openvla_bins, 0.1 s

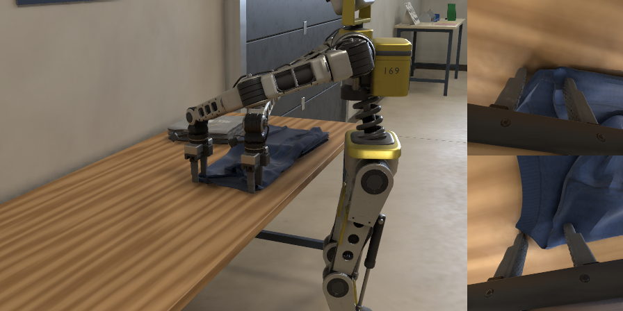R 69 98 1901, 2 95 32, 42 -30 85, 50. L -114 69 2000, 2 95 31, 43 -29 86, 50. Base. Camera 1457, -1 -96 -29

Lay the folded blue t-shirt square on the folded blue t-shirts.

129 127 130 128 128 128 100 129 128 129 128 128 128 100 128 128 128
